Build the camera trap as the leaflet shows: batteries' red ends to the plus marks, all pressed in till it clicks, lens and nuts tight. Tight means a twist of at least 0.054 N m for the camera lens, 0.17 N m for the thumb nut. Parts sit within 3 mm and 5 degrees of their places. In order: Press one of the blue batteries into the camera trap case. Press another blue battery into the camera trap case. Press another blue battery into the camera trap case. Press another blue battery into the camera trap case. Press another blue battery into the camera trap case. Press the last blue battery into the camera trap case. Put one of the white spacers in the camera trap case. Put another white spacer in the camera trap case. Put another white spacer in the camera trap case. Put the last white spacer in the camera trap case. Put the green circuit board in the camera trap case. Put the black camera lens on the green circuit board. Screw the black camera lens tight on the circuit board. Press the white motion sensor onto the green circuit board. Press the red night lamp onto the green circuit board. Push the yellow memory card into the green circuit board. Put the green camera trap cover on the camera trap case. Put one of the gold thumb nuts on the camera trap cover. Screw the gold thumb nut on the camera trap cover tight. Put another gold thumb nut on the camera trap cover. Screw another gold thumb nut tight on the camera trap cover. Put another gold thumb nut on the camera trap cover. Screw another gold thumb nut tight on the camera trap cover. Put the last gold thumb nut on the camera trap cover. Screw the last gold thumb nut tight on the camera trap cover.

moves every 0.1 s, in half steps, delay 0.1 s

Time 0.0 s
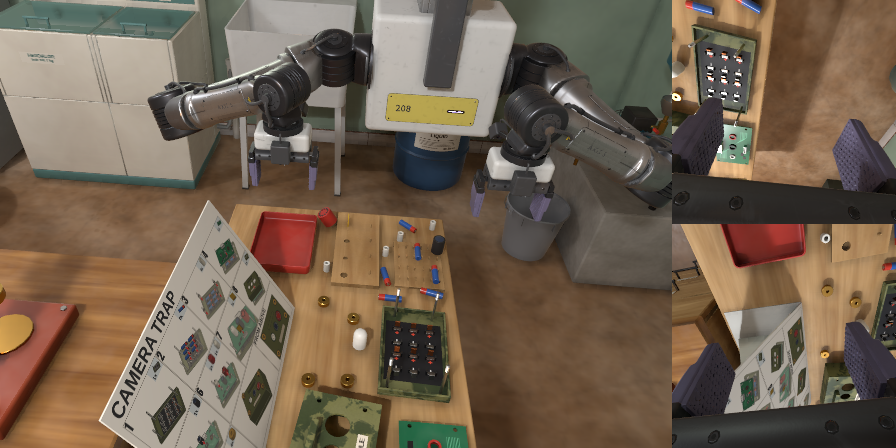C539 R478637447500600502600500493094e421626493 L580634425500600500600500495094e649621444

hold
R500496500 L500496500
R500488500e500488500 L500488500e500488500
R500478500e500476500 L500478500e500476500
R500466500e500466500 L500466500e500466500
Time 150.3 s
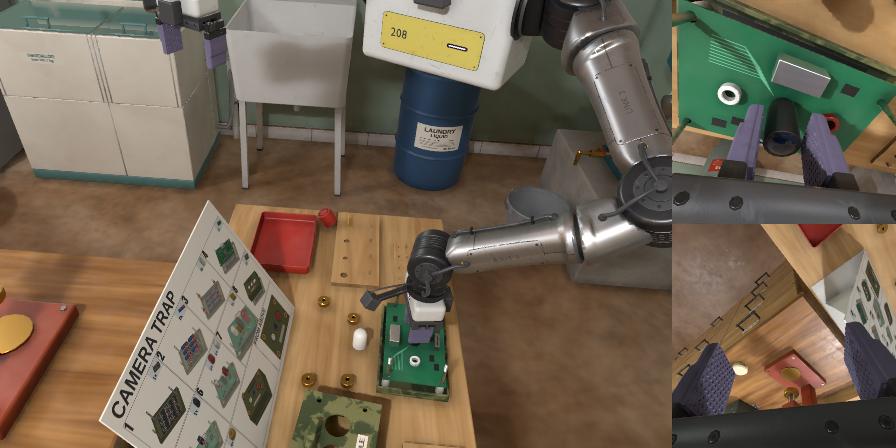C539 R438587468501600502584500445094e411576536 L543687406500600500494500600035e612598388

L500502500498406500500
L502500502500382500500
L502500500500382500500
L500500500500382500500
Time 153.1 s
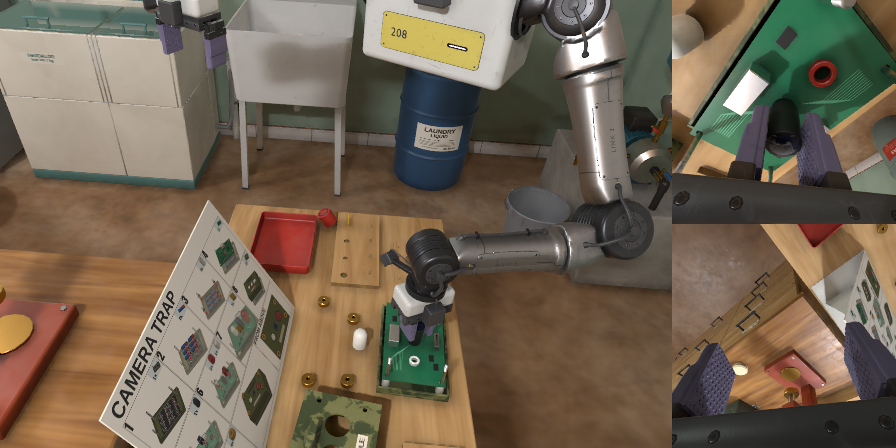C539 R438587468501600502584500445094e411576536 L546687404500600500592500538027e623636421

L500500500500594500500
L500502500500620500500
L500502500500624500500e504458452
L500502500500626500500
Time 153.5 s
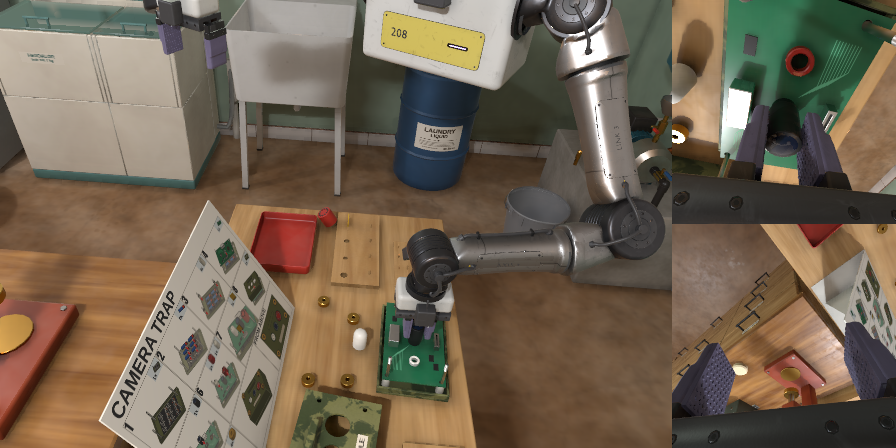C539 R438587468501600502584500445094e411576536 L547687402500600500597500474027e624630413

L500502500500626500500
L500502500500624500500
L498502500500624500500
L498502500500626500500
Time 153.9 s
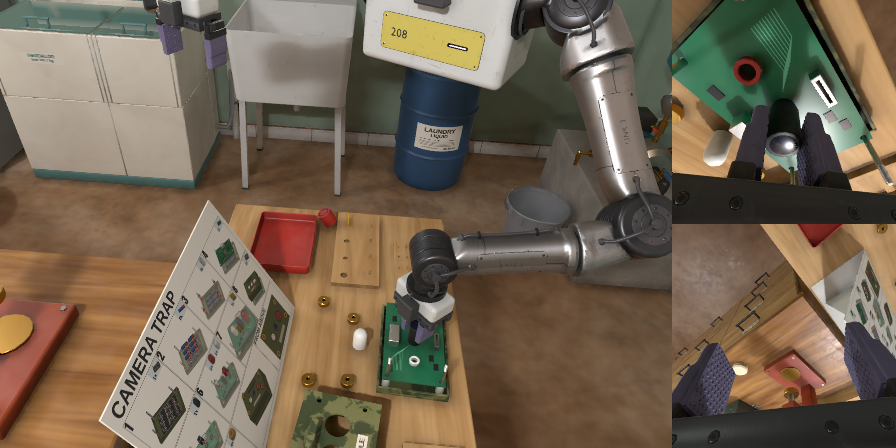C539 R438587468501600502584500445094e411576536 L545687400500600500541500409027e623622405

L498502502500626502500
L498502502500626500500
L498502502500626500500
L498502504500624500500e487466472
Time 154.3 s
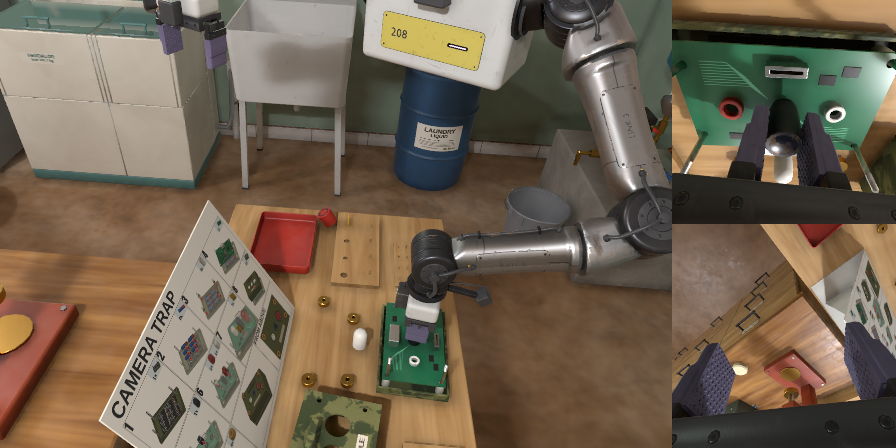C539 R438587468501600502584500445094e411576536 L542687399501600500455500411027e621616400

L498502504500624500500
L498502504502626500500
L497502506500626500500
L499502506500626500500
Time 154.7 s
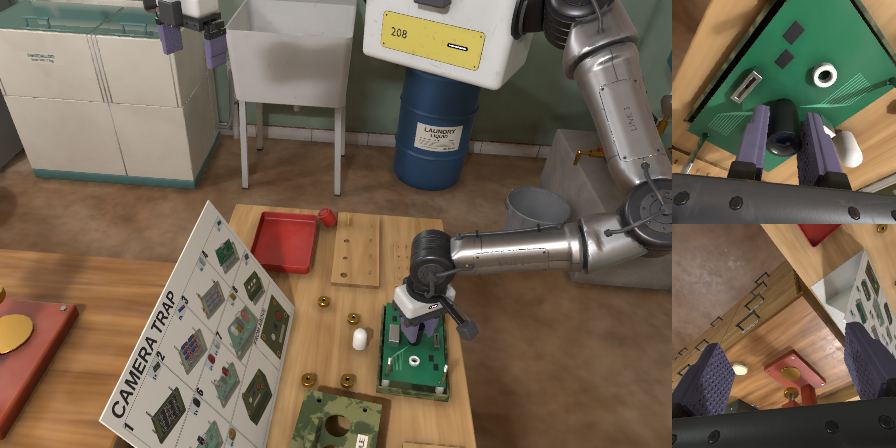C539 R438587468501600502584500445094e411576536 L540687401500600500402500478027e618609395

L499502506502624500500
L499502506502608500500
L500502504500592500500
L498502502500584500500
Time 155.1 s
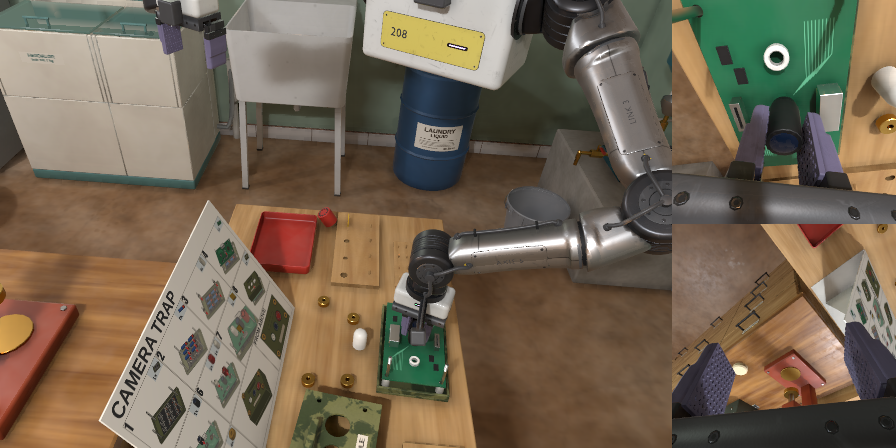C539 R438587468501600502584500445094e411576536 L541687405500600500416500554028e616604391

L498502502500576500500
L496502502500550500500
hold
hold
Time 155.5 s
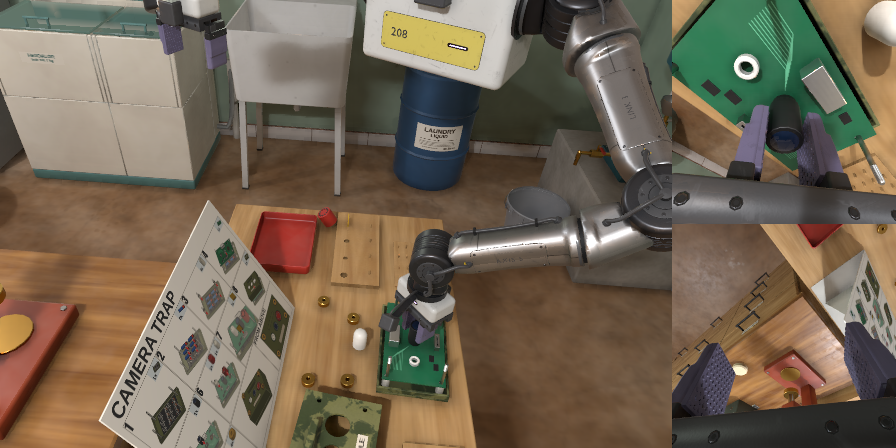C539 R438587468501600502584500445094e411576536 L542687406501600500446501584027e614602390

L496502502
L496502502500500502514
L496502502500500502509
hold
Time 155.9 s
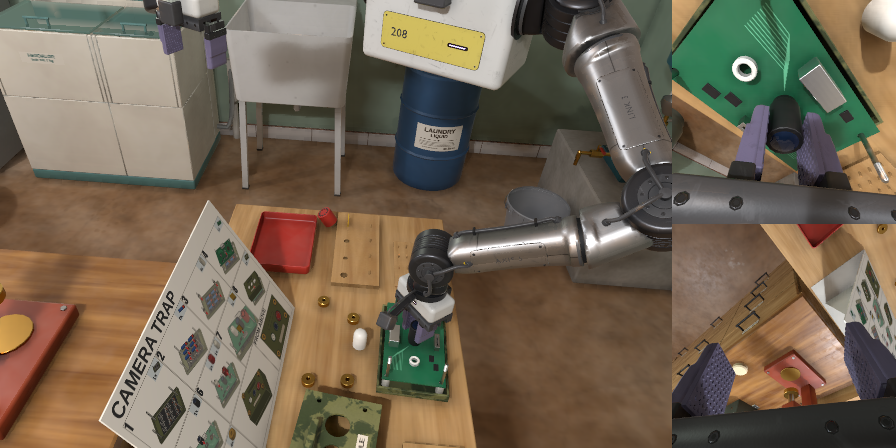C539 R438587468501600502584500445094e411576536 L542687406500600499447501585031e615602390

hold
L500500498500500500500
hold
L500500500
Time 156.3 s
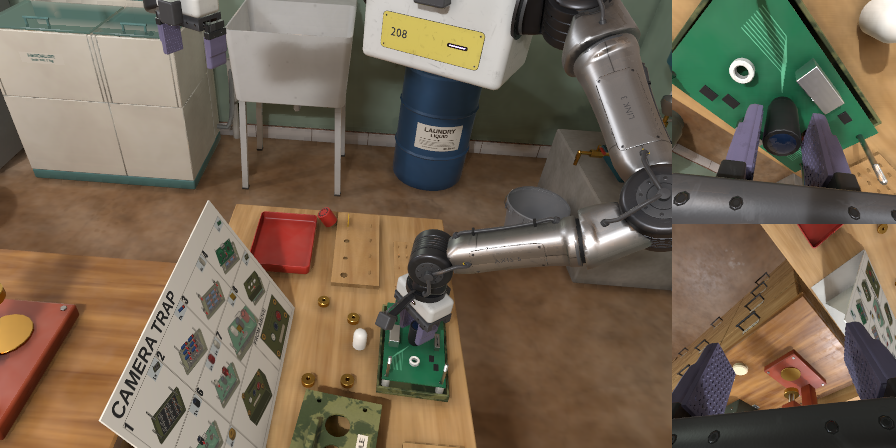C539 R438587468501600502584500445094e411576536 L542688406500600500447500585036e614602390

hold
hold
L500476500
L498452500500500500504e506470487
L482440498500498500500
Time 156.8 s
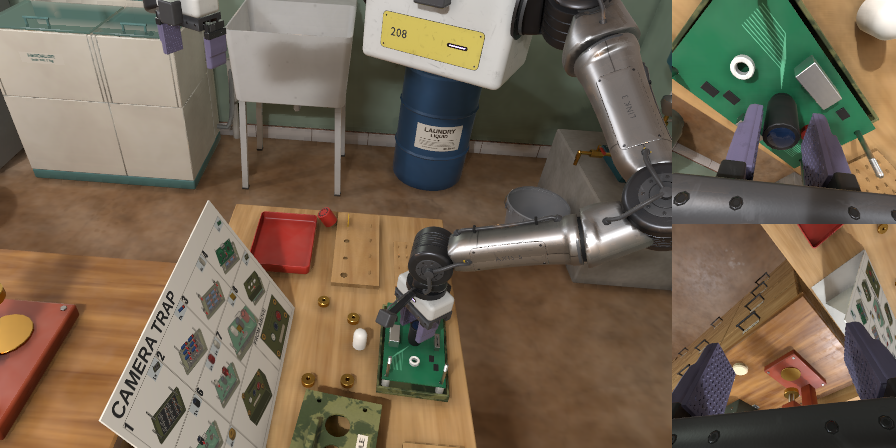C539 R438587468501600502584500445094e411576536 L541683406500600500447500585036e615600389

L460450499500496500500
L427474505502492500500
L403498506500490500500
L400510508500490500500
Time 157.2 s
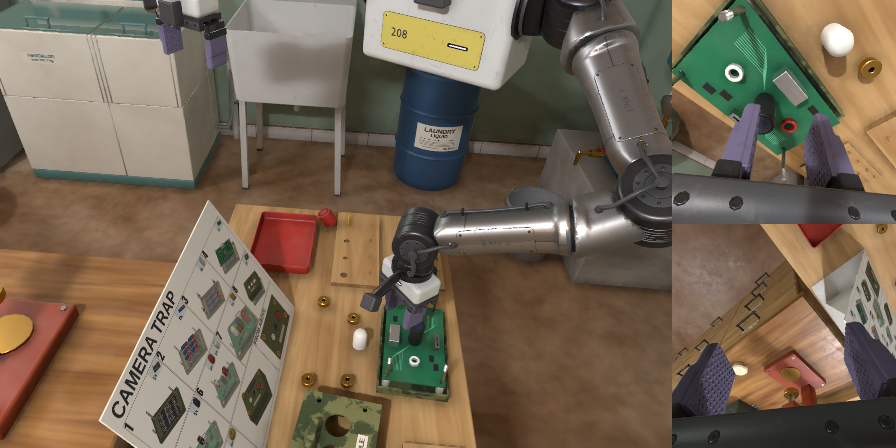C539 R438587468501600502584500445094e411576536 L529677406500600500443500582040e604599388

L414512510500490500500
L447518506
L474522501
L492516497
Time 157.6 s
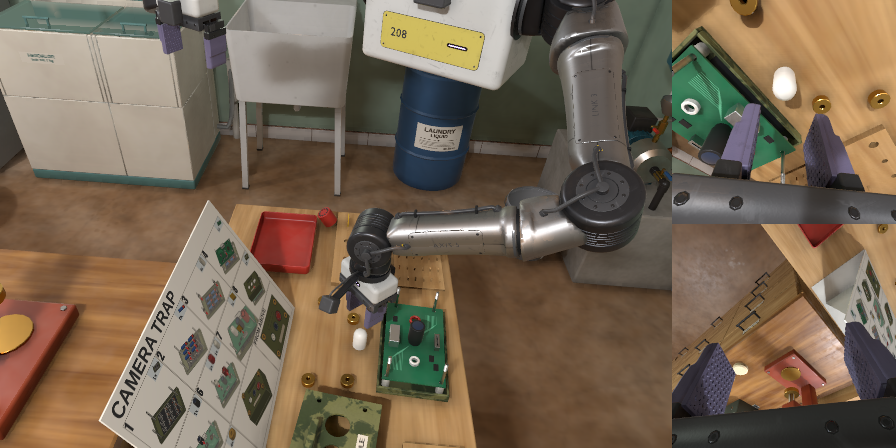C539 R438587468501600502584500445094e411576536 L516680408500600500439500580040e592603390

hold
hold
L500500500500498500500
hold
L500500500500500500500
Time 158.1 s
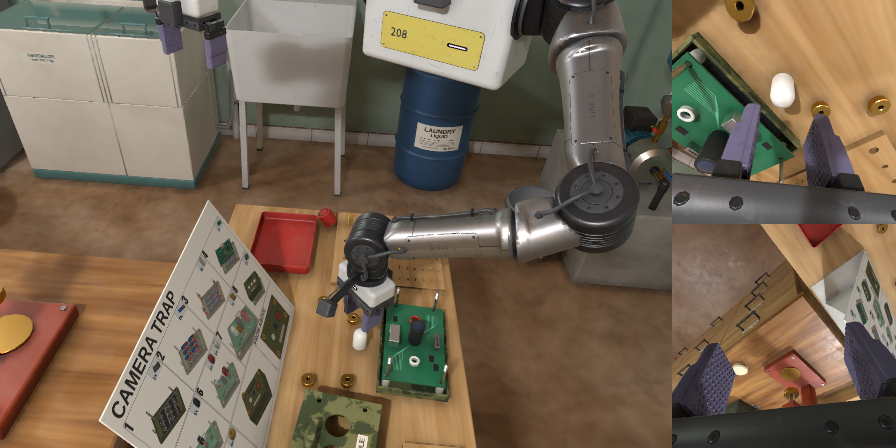C539 R438587468501600502584500445094e411576536 L516681407500600500439500579040e592603390

L500504500
L500528502
L502554504
L502560504
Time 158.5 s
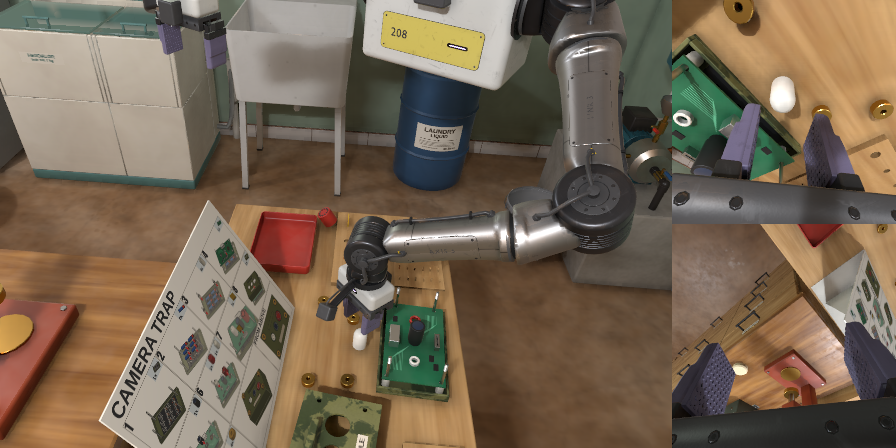C539 R438587468501600502584500445094e411576536 L516687408500600500439500579040e591606392

L502548502
L500536498
L500528498
L500518500
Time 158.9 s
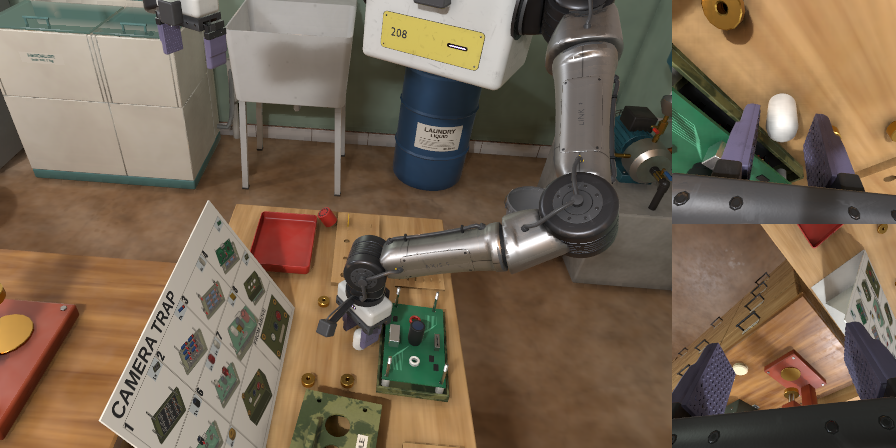C539 R438587468501600502584500445094e411576536 L516695408500600500439500579040e590610394

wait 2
L500498500500500500479
hold
L498500498
L498500498
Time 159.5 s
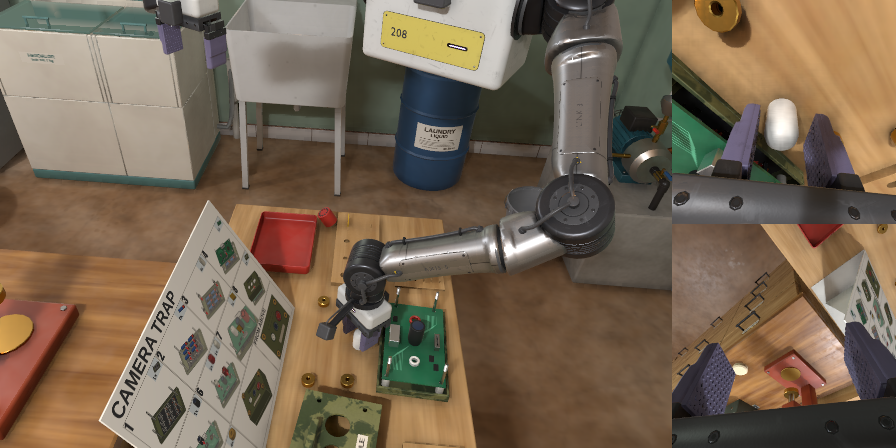C539 R438587468501600502584500445094e411576536 L516696408500600500439500579040e589611395

hold
hold
hold
hold
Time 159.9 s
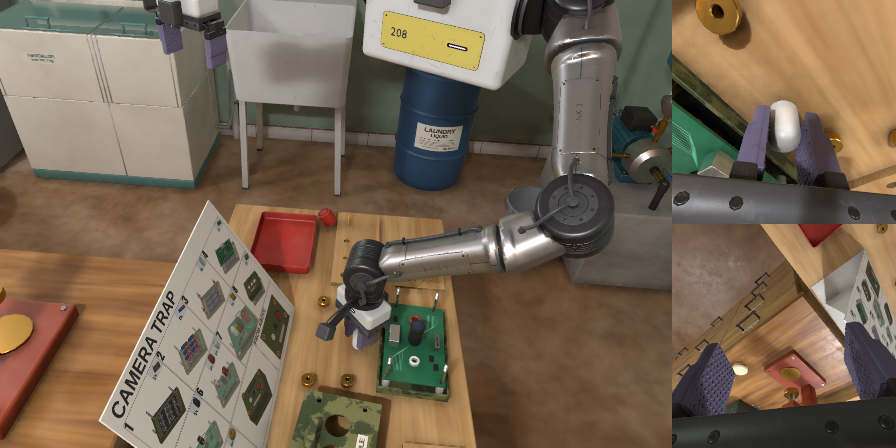C539 R438587468501600502584500445094e411576536 L516696408500600500439500579025e589611395

L500500500500500500493
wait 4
L500500500500500500504
hold
hold
L500470498
L504440497500498500500
L520420486500494500500
L539426478500488500500
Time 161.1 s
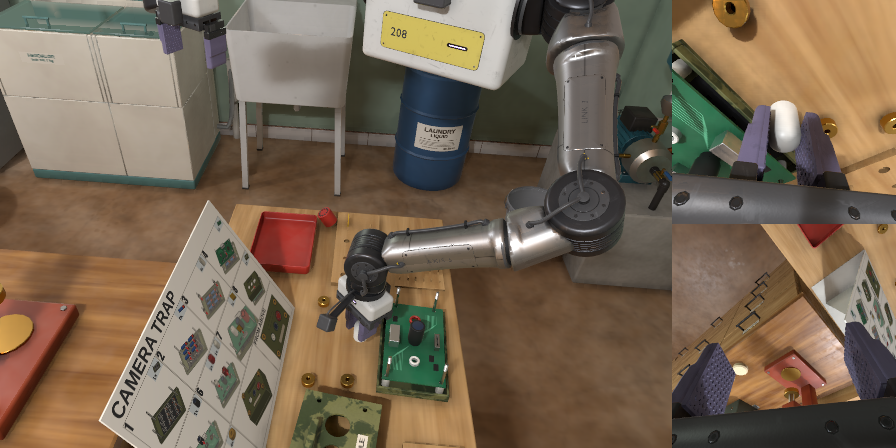C539 R438587468501600502584500445094e411576536 L516688407500600500438500579025e591608393

L569446464500480500500
L592472453500472498500
L598496453502470498500
L585510462500474500500e574484501
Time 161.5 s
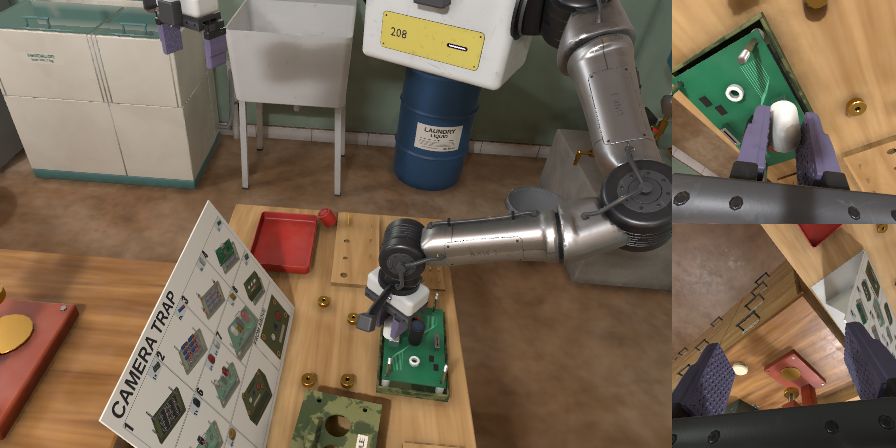C539 R438587468502600502584500445094e411576536 L533679397500600500425500566025e610600388

L551524476500484500500
L522530486
L503526494
L500516498
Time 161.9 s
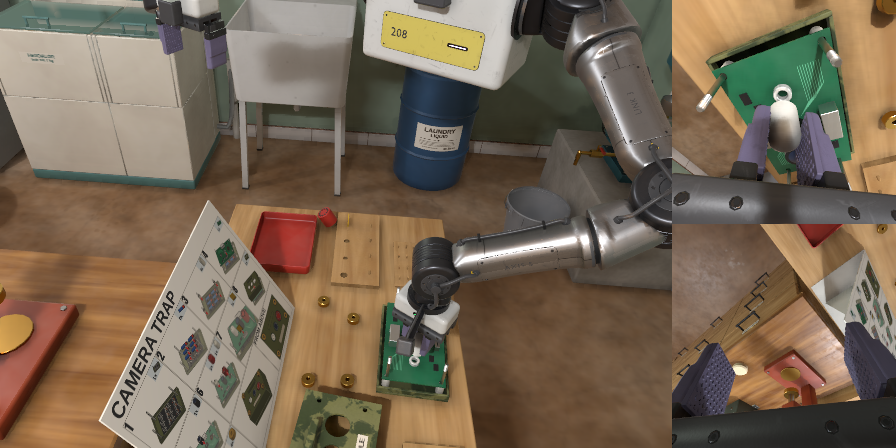C539 R438587468501600502583500445094e411576536 L539684394500600500421500561025e615600389

L500508498
hold
hold
hold
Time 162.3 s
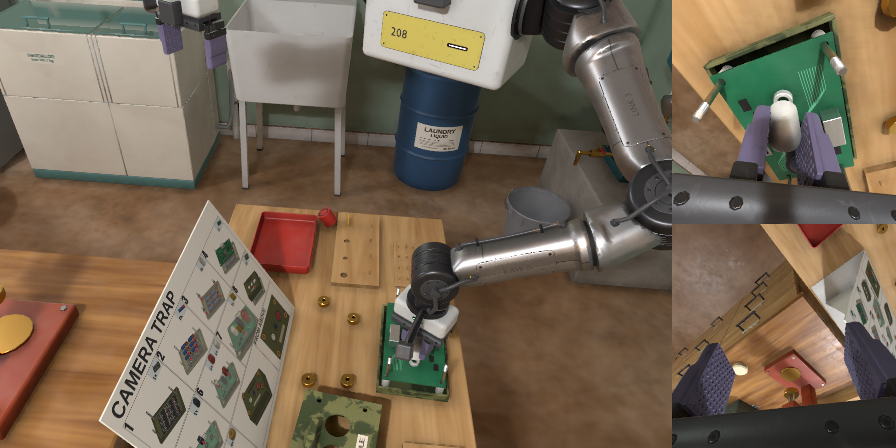C539 R438587468501600502584500445094e411576536 L539685394500600500421500561025e615601389

hold
L498506498
L496510498
L498514496
L500516496
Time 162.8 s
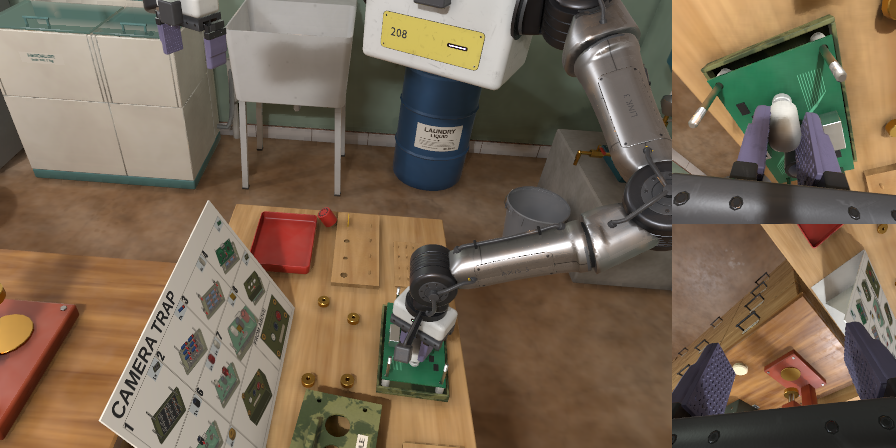C539 R438587468501600502584500445094e411576536 L539686393500600500421500561025e614601389

L500522496
L500518500
L500514500
hold
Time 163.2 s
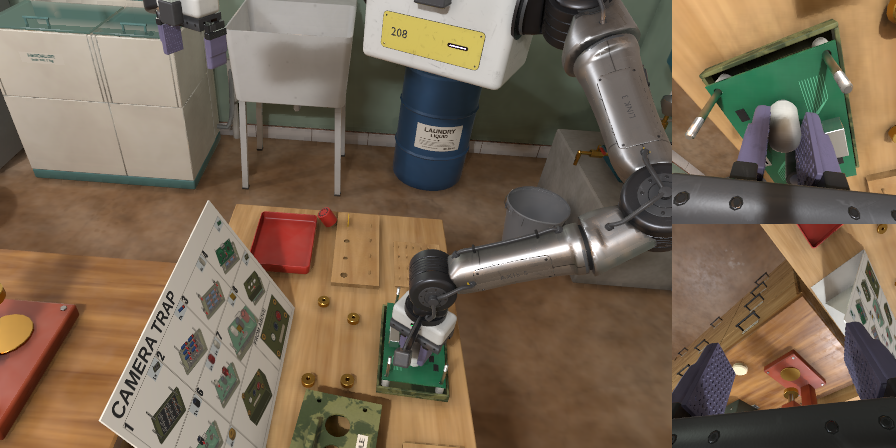C539 R438587468501600502584500445094e411576536 L539688393500600500421500561025e614602390

hold
L500510500500500500515
L500506500500500500507
hold
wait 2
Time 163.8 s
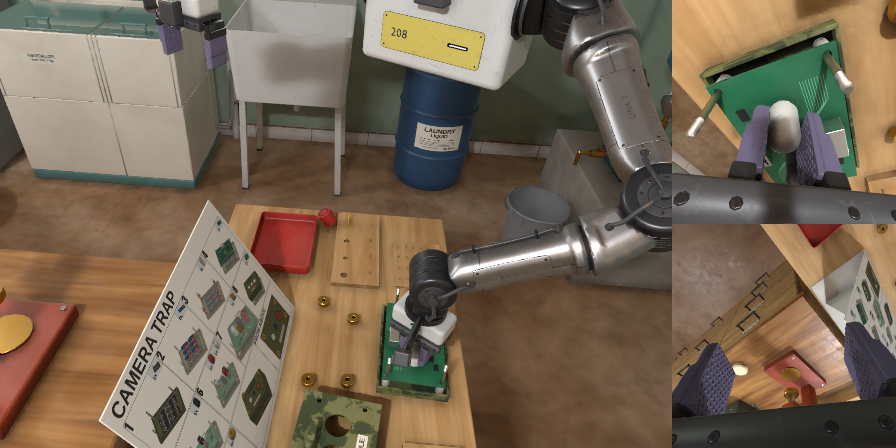C539 R438588468501600502584500445094e411576537 L539688393501600500421500561031e613602390

hold
hold
hold
L500468498
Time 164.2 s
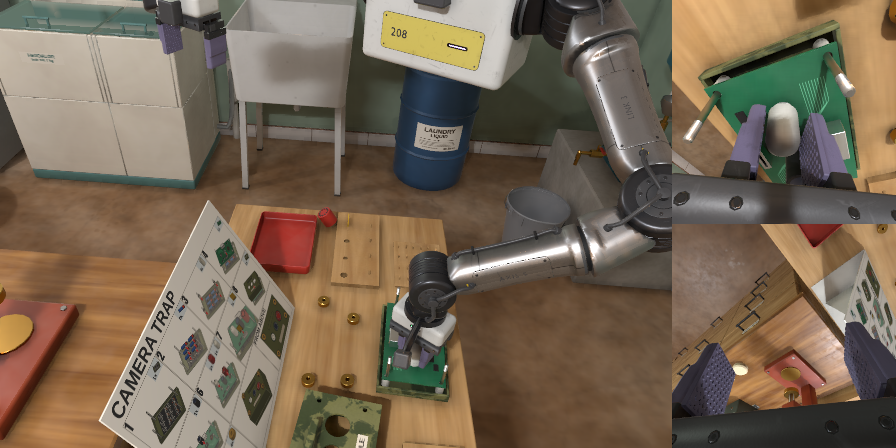C539 R438587468501600502584500445094e411576536 L539688393500600500421500561032e613602390

L500440500500498500518
L493422505498494502500
L487430525498484500500
L473458559496466502500
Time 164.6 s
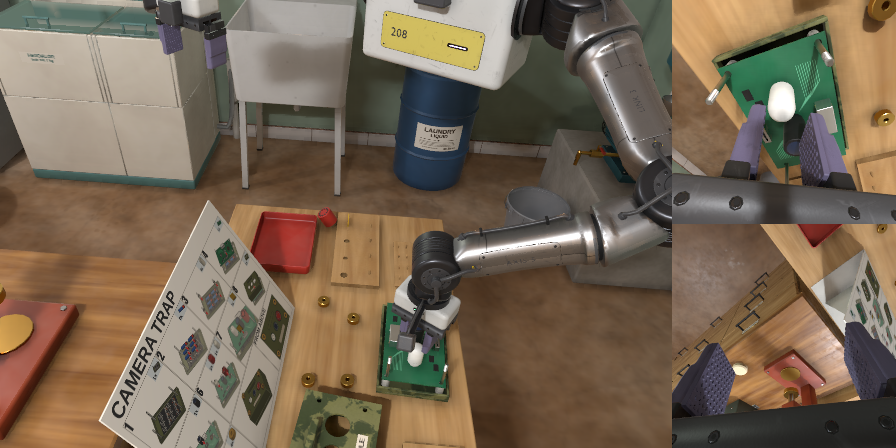C539 R438587468501600502584500445094e411576536 L538675394500600499418501557032e616597388

L461492592494448501500
L452508611494438501500
L448508615492436499500
L450508613492436499500
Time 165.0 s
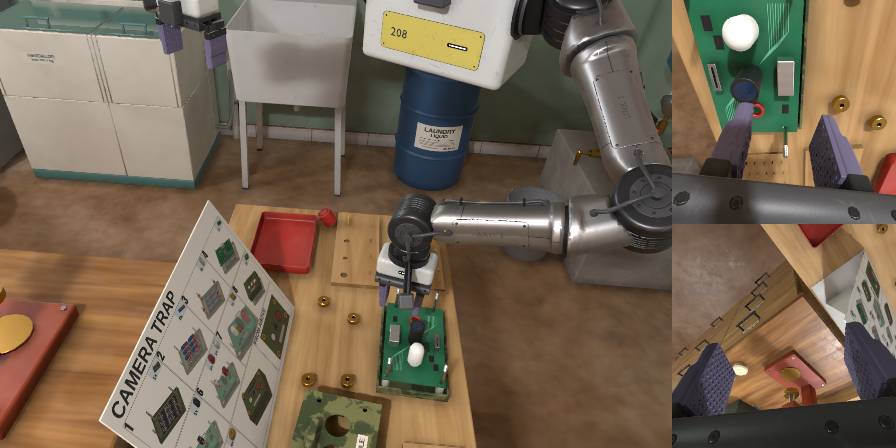C539 R438587468501600502583500445094e411576536 L529674413501600494402502520050e607606391

L452510615492436499500
L454512615492434497500
L452510615493436495500
L450508613493436495500
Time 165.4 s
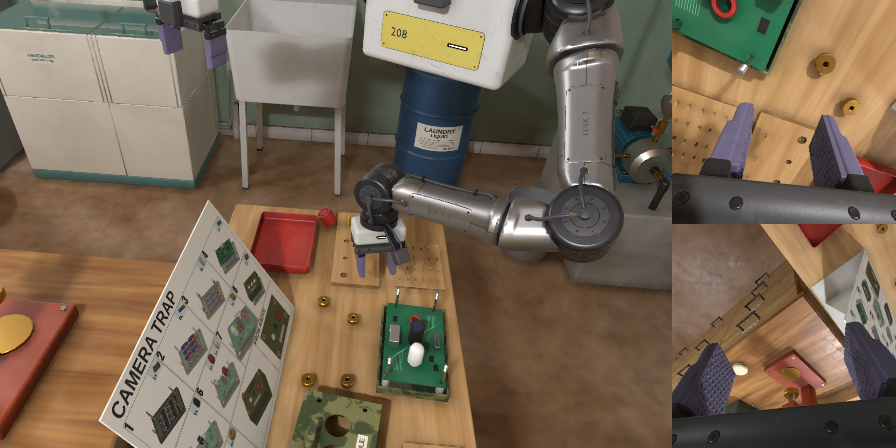C539 R438587468501600502584500445094e411576536 L519676435507599490403504475050e591620401

L450504613493436495500
L454504613495436493500e414548576
L456502614495436493500e404518561
L454504611495436493500e393494550
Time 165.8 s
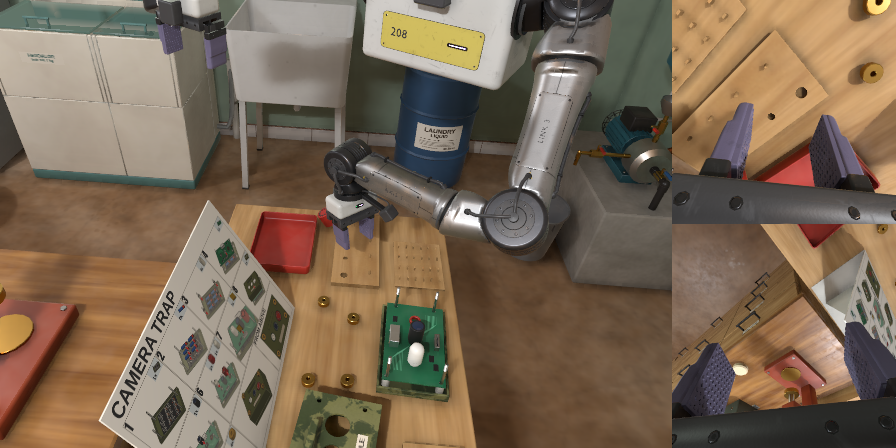C539 R438587468501600502583500445094e411576536 L511677457515598491424506435050e573630416

L450504613495434493500e391484551
L452506611497434492500e408494563
L454506611499436492500e425502574
L459506606501440492500e446516584
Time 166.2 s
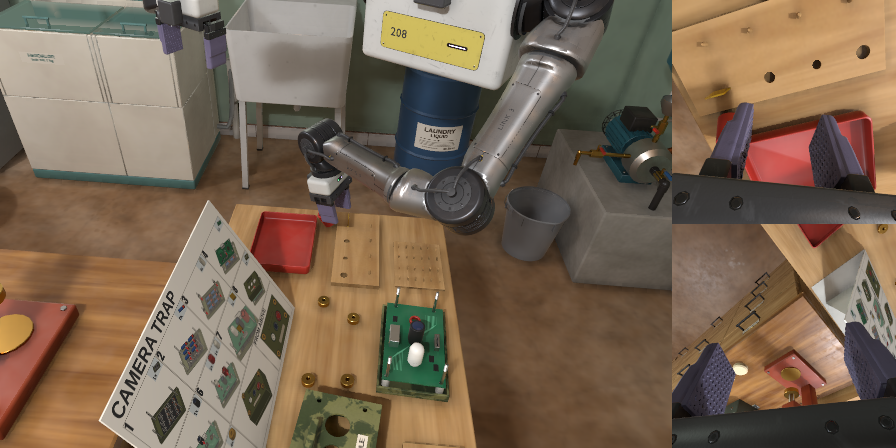C539 R438587468501600502584500445094e411576536 L503678480524597497462506408050e553628430

L462506596501446494500e462520584
L476514568500462496500
L488522535500480498500
L499518510
